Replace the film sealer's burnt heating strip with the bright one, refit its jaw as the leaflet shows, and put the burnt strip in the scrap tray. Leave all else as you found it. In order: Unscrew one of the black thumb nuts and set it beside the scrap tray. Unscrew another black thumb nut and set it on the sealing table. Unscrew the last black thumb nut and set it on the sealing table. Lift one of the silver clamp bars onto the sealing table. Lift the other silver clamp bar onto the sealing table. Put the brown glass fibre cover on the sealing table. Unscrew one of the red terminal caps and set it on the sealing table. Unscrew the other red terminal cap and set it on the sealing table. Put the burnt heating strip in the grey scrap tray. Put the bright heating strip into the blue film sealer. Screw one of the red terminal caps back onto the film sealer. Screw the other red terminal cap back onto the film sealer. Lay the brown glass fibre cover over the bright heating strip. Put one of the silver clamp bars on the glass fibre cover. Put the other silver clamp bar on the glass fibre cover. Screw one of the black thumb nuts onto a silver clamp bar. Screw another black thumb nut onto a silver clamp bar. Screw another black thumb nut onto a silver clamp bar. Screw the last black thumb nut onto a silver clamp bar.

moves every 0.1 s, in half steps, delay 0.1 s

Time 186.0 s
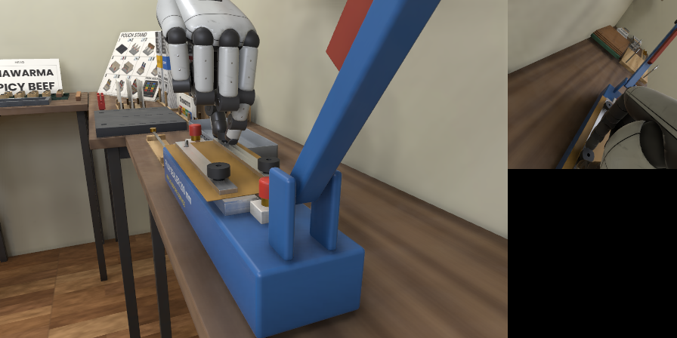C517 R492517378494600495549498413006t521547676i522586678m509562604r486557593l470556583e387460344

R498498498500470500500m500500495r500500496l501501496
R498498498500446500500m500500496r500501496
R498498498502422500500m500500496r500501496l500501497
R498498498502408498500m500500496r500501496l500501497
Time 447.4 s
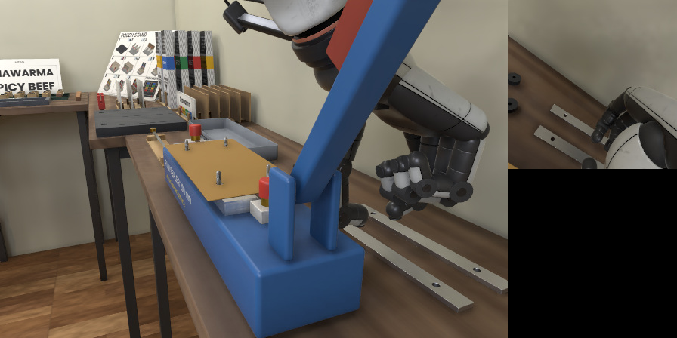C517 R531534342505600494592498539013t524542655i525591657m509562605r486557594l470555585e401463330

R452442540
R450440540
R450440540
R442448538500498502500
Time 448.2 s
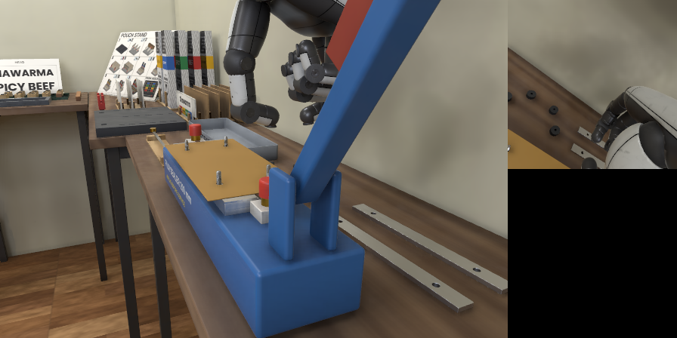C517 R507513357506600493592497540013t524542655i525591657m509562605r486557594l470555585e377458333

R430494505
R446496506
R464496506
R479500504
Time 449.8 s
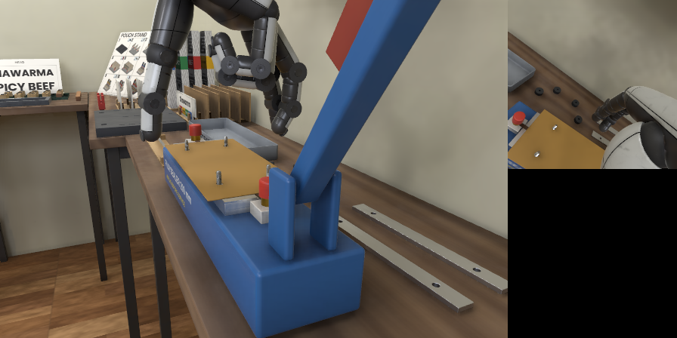C517 R489511359505600494592498540133t522489676i530647677m507638679r486557594l470555585e360459331

hold
Ri501500500
hold
Rt500502500i500496501m500498500
R500502500t500507501i500492501m500492500
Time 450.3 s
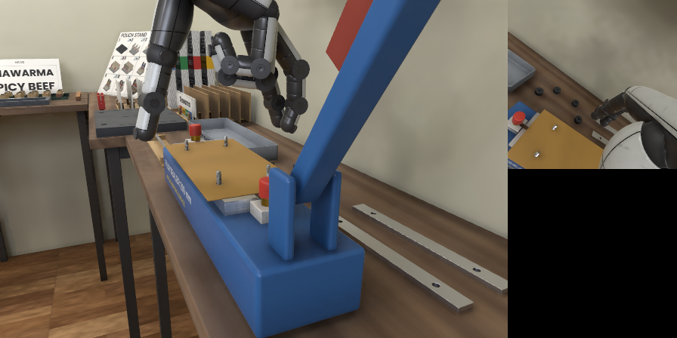C517 R489511359505600494592498540136t522484675i534648677m509649678r486557594l470555585e360459331

R500504500t499509501m500489500
R502508500t499508501i500495500m500495500
R502512500t500503501i500499500
R502516500t500506501i500497500m500498500r500500498l500501498
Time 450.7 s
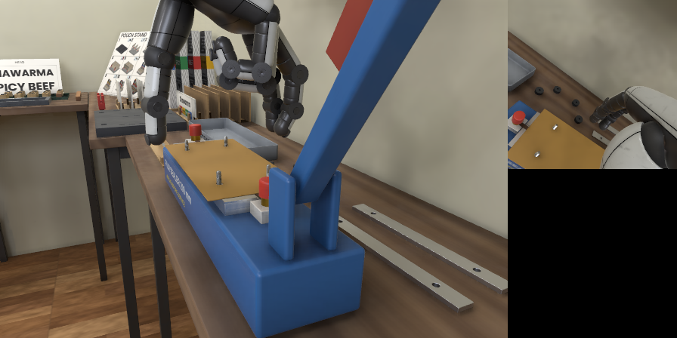C517 R490513359505600494592498540124t521494677i533639678m509640678r486557594l470555585e360459331

R502518500t501500500i500501500m500499500r500499500l500501500
R502516500t500503500i500499500m500498500r500500499l500500499
R500514500t500498499r500500501l500499501
R500510500
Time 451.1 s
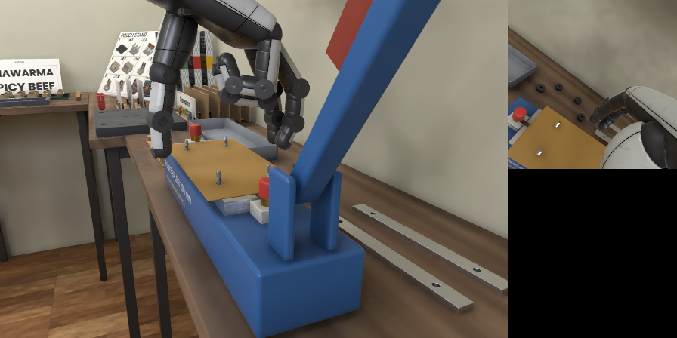C517 R490516359504600494592498540120t522497677i533638678m509638678r486557593l470556584e361459331

R502506500
R502502500
hold
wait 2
R498502498
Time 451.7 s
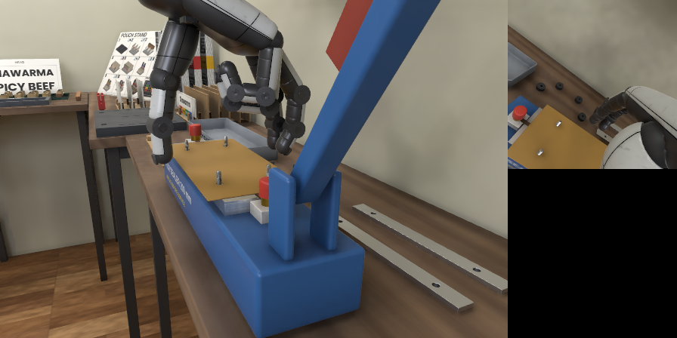C517 R491518359505600494592498540121t522495676i533637678m509638678r486557594l469555585e361458332

R498506498
R498508498
R498508498
R498510498
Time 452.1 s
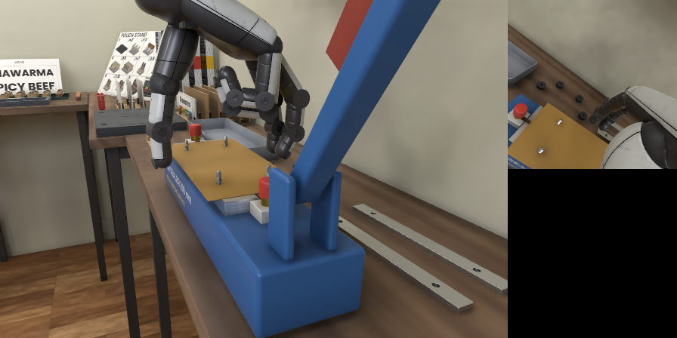C517 R490519359505600494592498540121t522495676i533637678m509638678r486557594l469555585e361459332

R498510498
R498508498
R498506500
hold
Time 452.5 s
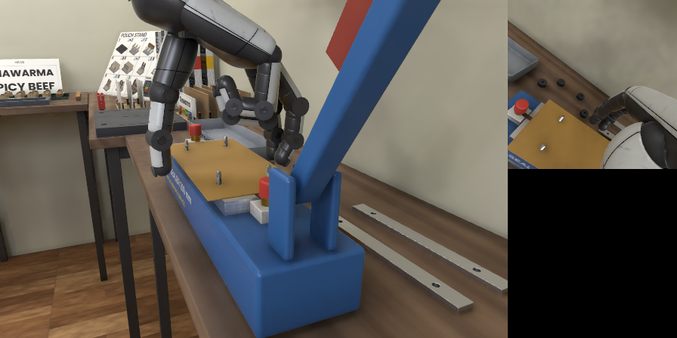C517 R490521359505600494592498540121t522495676i533637678m509638678r486557594l469555585e361459332

hold
hold
Rt500506500i500496500m500495500
hold
Rt500506500i500496500m500495500
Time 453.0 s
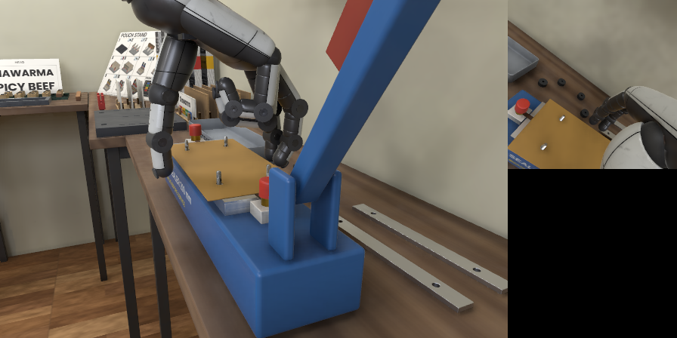C517 R490522359505600494592498540114t522499676i533635678m509635678r486557594l469555585e361459332

Rt500506500i500496500m500495500
Rt500506500i500496500m500495500
Rt500506500i501496500m500495500
Rt500505500i501496500m500495500
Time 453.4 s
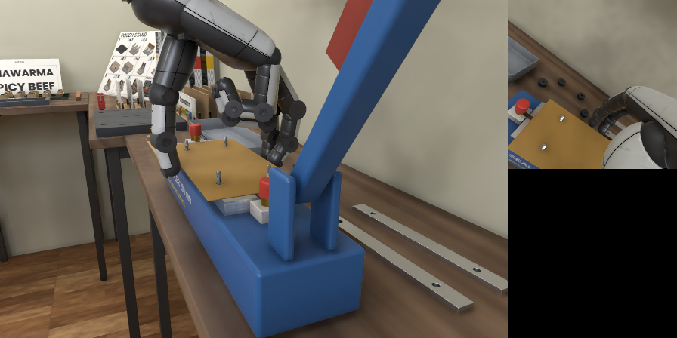C517 R490522359505600494592498540101t522506676i533630678m509628678r486557594l469555585e361459332

Rt500501500i500496500m500495500
Ri500496500m501500500
Ri500496500m500501500
Rt500504500i500501500m500499500
Rt500509501i499499500m500496500r500501497l501501498
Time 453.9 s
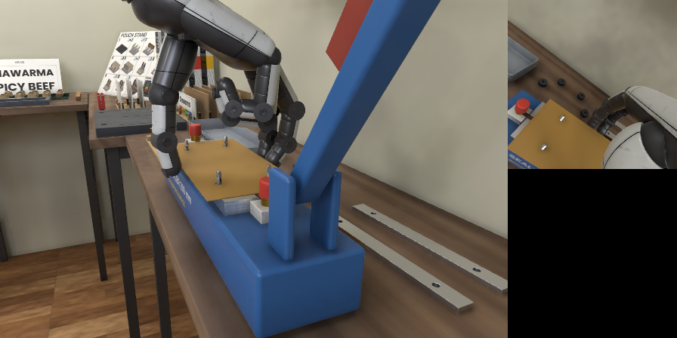C517 R490522359505600494592498540098t522507676i534625678m509627678r486557594l469555585e361459332

Rt500511500i499497500m500495499r500500496l501501496
Ri500496500r500500496
Rt500509500i500496500m500495500r500500496l501501496
Rr500500496l501501496
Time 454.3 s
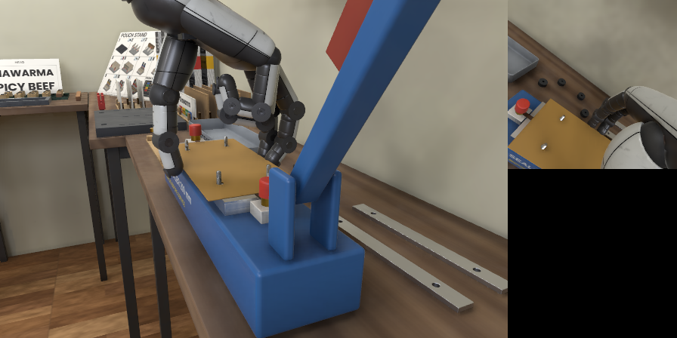C517 R490522359505600494592498540096t522509676i533626678m509626677r486557590l470556581e361459332

Rr500501496
Rr500501496l500501497
hold
R500500498r499501496l500501497
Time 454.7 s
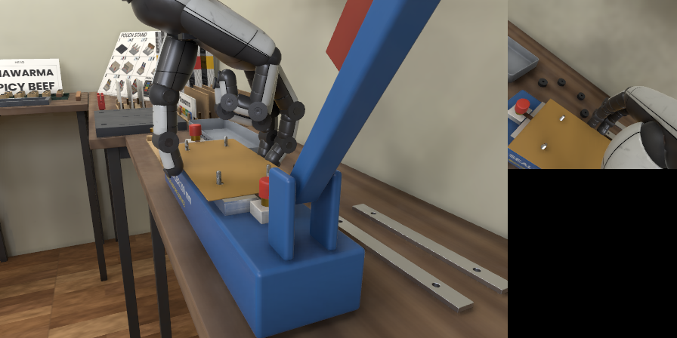C517 R490522359505600494592498540096t522509676i534626678m509626678r486558585l470557577e361459332

hold
Rr499501497l500501497
R500500500
Rr500502499l500501499
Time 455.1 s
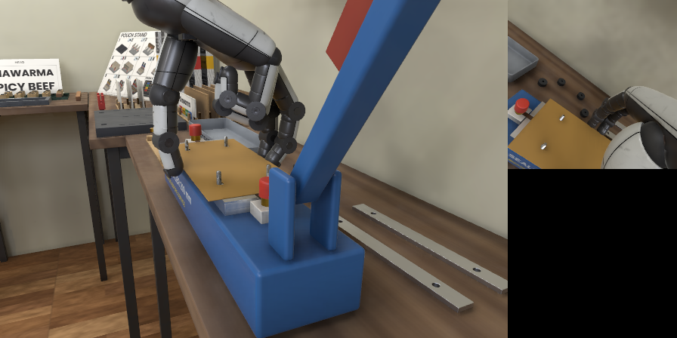C517 R490522359505600494592498540096t522509676i534626678m509626678r486559581l470558574e361459332

hold
R500498500
R500496500
R500494500
R500494498
R500494498
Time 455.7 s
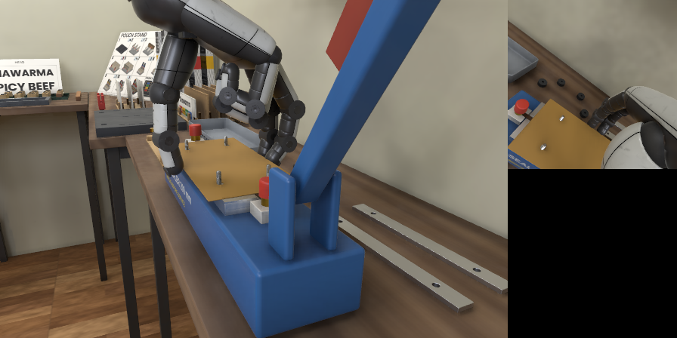C517 R490521359505600494592498540096t522509677i534626678m509626678r486560580l469560572e361459332

R502496500
R502496500
R500496500t500509500i500495500m500494499r500501499
R498496498
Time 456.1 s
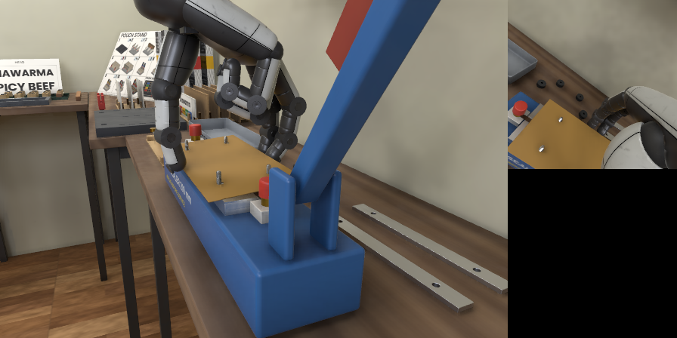C517 R491520359505600494592498540092t521511677i534624678m509624678r486560580l469560572e361458332

R498496498r500500501l501499501
R498496500t500506500i500495500m500494500
R498494500t500506500i500494500m500493500
R496490497t500507500r499501499
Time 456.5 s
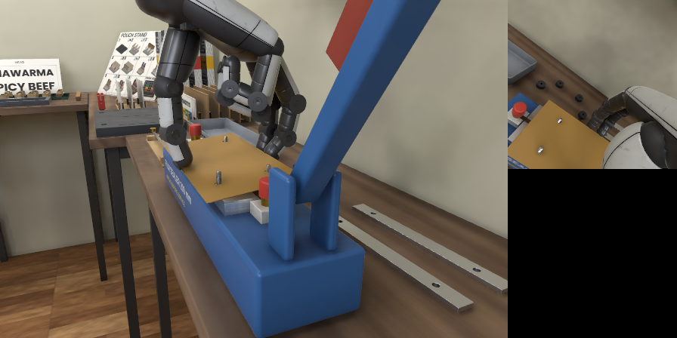C517 R491519359504600494592498540083t521517677i534622678m509622678r486560581l469559573e361458332

R496488497l500501499
R498502500
hold
hold
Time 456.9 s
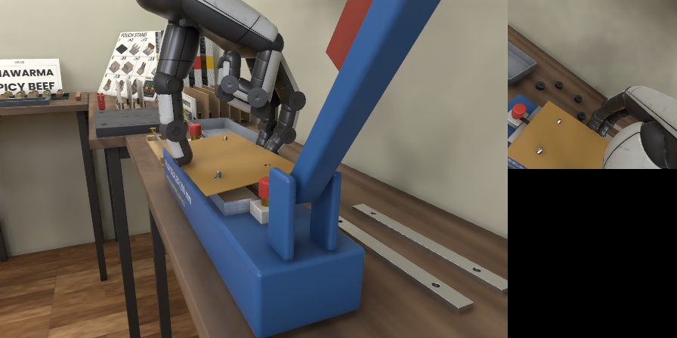C517 R491519359504600494592498540079t521519677i534620678m509619678r485561580l469560572e361458332

Rt500506499i500494500m500494500
Rt500505499m500494500
Rt500505500i500494500m500495500
Rt500505500i499494500m500496500
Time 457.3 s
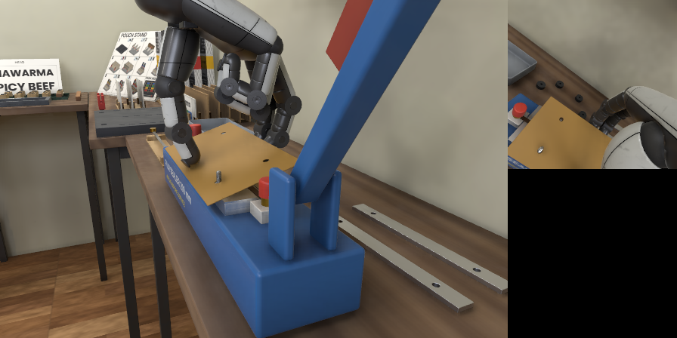C517 R491519359505600494592498540063t522528676i534613678m509611677r485561580l469560572e361459332

Rt500504500i499495500m500496500
R498500498t500498500i500501500m500502500r500500501l501499501
Rt500483501i501514501m500516501r500498506l501498505
Rt500469501i500522500m500527501r500497511l501498507
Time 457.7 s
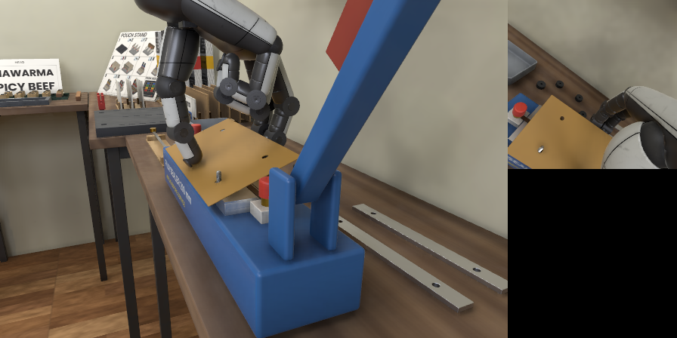C517 R490519359504600494592498540061t522528676i533611678m509610678r485561581l469559573e361459332

Rt500471500i500523500m500524500r500498506l501497509
Ri500514499r500500503
Rr500500503l501498504
Rl500500502
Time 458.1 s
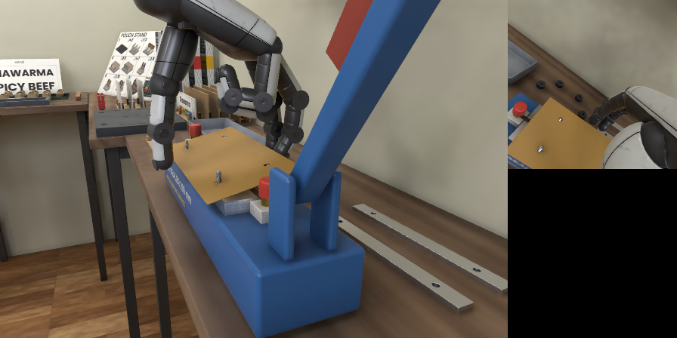C517 R490519359505600494592498540119t521497677i534637678m509637678r486558589l470555583e361459332

Rr500500503l500500501
Rr500499502
hold
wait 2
R500500498503500496500
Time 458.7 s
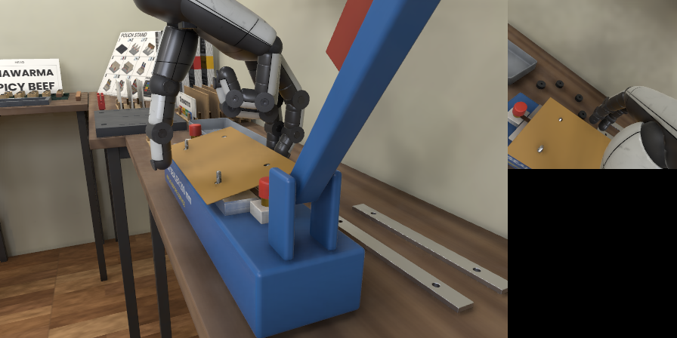C517 R490519359505600494592498540121t521496677i534638678m509637678r486557593l469555584e361459332

R498502498503500494500
R496506499504500491500
R496506499505500487500
R494506499506500487500
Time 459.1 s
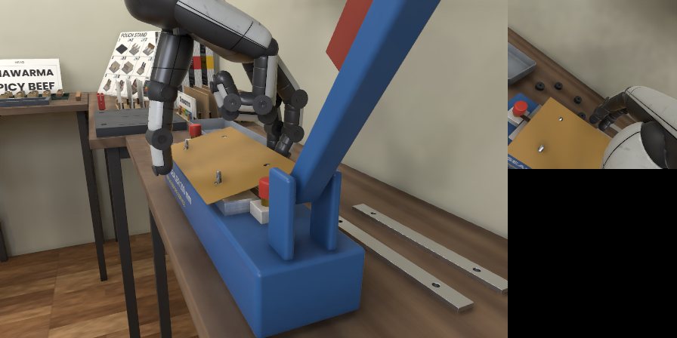C517 R490520358510599496591493540121t521496677i534638678m509637678r486557593l469555584e358459332

R494506497506500487500
R496506497504500491500
R498504500503500494500
R498502500501500496500
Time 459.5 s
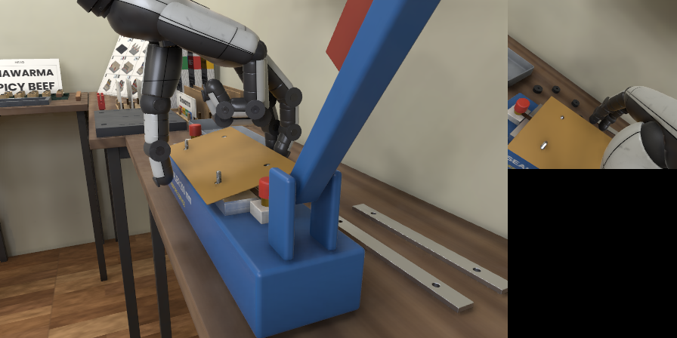C517 R489522358518598500590484540121t521496677i534638678m509637678r486557593l469555584e353460332

hold
hold
Rt500501500i500498500m500499500
Rt500505500i500494500m500495500
hold
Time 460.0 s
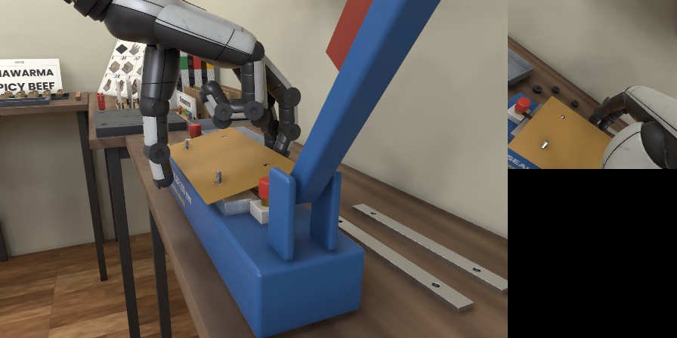C517 R489522358519598500590482540119t522496677i534636678m509637678r486557593l469555584e352460332

Rt500504500i500494500m500495500
Rt500504500i500494500m500495500
Rt500504500i500494500m500495500
Rt500504500i500494500m500495500
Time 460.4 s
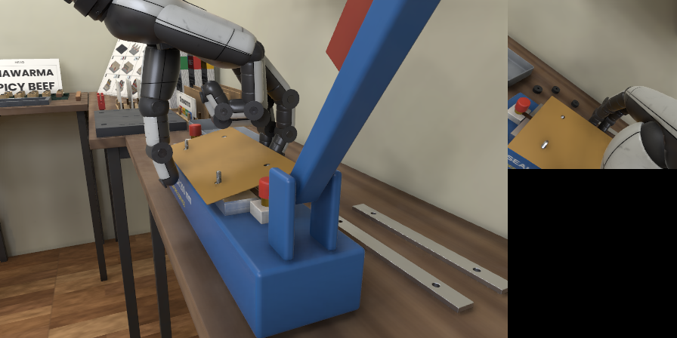C517 R489522358519598500590482540104t522503677i534628678m509629678r486557593l469555584e352460332

Rt500504500i500494500m500495500
Rt500504500i500494500m500495500
Rt500504500i500494500m500495500
Rt500499500i500499500m500495500
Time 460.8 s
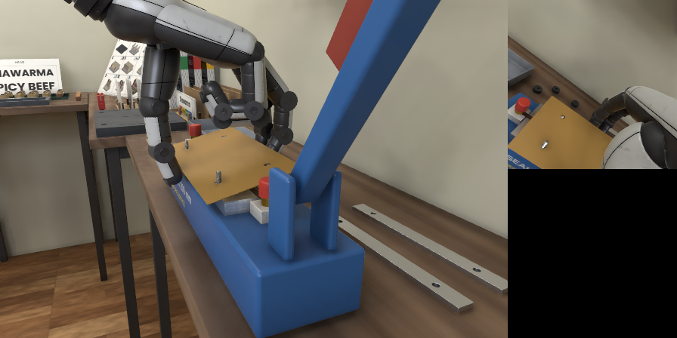C517 R489522358519598500590482540094t522507677i534621678m509623678r486557593l469555584e352460332

Ri500501500m500495500
Rm500495500
Rm500495500
Rm500495500
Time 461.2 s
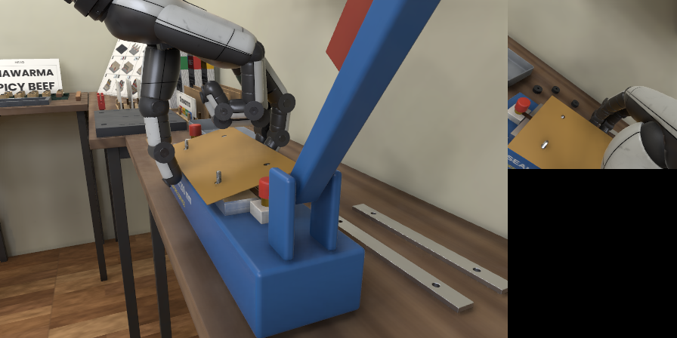C517 R489522358519598500590482540093t522505677i534622678m509617678r486557593l469555584e352460332

Rt500503500i500498500m500499500
Rt500507500i500496500m500499499r500501497l501501497
Rt500508500i500496500r500500496l501501496
R500498500t500508500i499494500m500497499r500500496
